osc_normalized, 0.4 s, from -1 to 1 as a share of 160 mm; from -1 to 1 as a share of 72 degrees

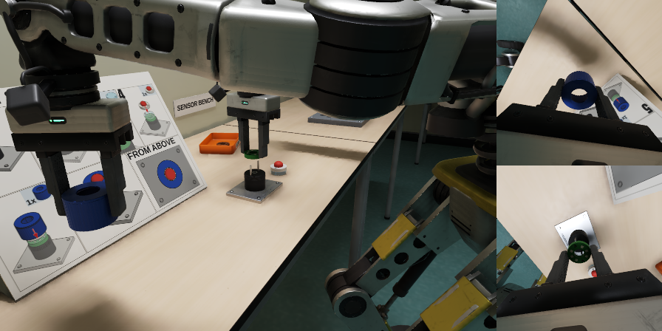R 396 -120 99, 0 0 -100, 72 -70 0, 42. L 608 208 146, 0 0 -100, 99 -11 0, 55. Base. Camera 429 561 320, -3 -93 -35, -100 4 -3

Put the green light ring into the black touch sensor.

[-0.004, -0.003, -0.037, 0.000, 0.000, 0.000, 0.41, 0.000, 0.000, 0.000, 0.000, 0.000, 0.000, 0.16, 0.000, 0.000, 0.000]
